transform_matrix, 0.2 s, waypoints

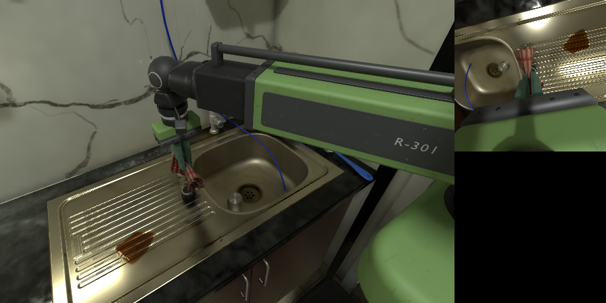R 586 280 1037, 0 -1 -100, -3 100 -1, 7. Camera 104 435 1479, 66 -41 -63, -54 -84 -3
matrix: -1.000 -0.028 -0.003 0.586 -0.028 1.000 -0.013 0.280 0.003 -0.013 -1.000 1.037; gripper: 0.007

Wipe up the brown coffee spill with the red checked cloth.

matrix: -0.999 -0.032 -0.005 0.557 -0.032 0.999 -0.007 0.396 0.005 -0.007 -1.000 1.037; gripper: 0.004
